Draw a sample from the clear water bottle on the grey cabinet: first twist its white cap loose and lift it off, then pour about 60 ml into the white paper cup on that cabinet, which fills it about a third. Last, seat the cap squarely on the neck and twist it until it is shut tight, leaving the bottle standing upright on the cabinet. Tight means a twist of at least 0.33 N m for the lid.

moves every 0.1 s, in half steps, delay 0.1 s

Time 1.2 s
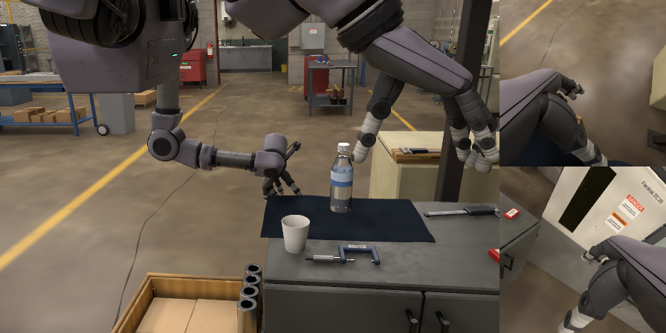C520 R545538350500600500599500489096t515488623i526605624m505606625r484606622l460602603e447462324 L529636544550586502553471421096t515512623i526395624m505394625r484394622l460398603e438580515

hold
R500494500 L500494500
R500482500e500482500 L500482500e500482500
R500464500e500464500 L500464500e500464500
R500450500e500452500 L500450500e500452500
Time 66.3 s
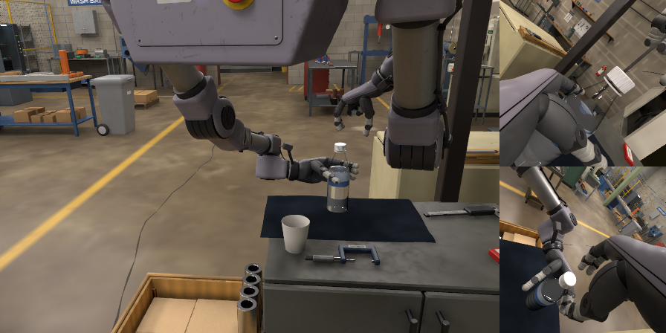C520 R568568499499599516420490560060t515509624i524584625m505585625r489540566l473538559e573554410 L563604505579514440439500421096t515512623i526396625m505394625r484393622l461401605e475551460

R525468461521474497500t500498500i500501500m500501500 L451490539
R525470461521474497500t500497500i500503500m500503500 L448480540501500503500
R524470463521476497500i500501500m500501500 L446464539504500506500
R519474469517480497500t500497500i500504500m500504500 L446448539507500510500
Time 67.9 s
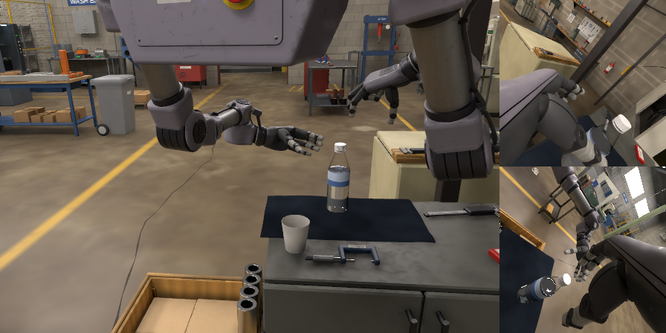C520 R575558489496593537408482535079t515500625i525594625m505594625r489540566l473538559e585553399 L542587522576528442439500420096t515512623i526396625m505394625r484393622l461401605e460556457

hold
hold
hold
hold
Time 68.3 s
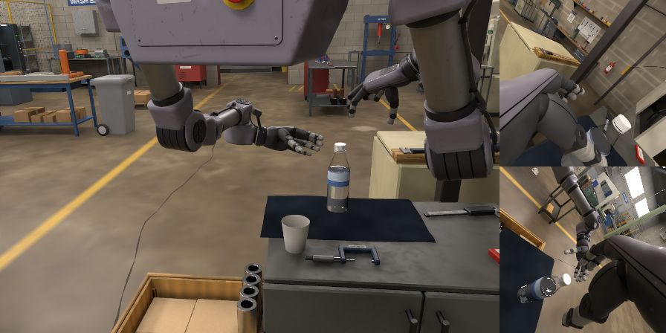C520 R575558489496593537408482535079t515500625i525594625m505594625r489540566l473538559e585553399 L542587522576528442439500420096t515512623i526396625m505394625r484393622l461401605e460556457

hold
hold
hold
hold
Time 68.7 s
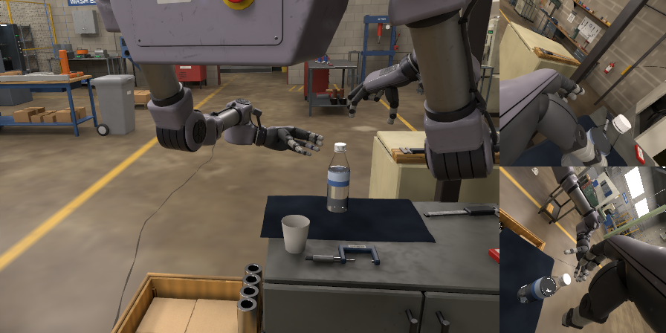C520 R575558489496593537408482535079t515500625i525594625m505594625r489540566l473538559e585553399 L542587522576528442439500420096t515512623i526396625m505394625r484393622l461401605e460556457

done
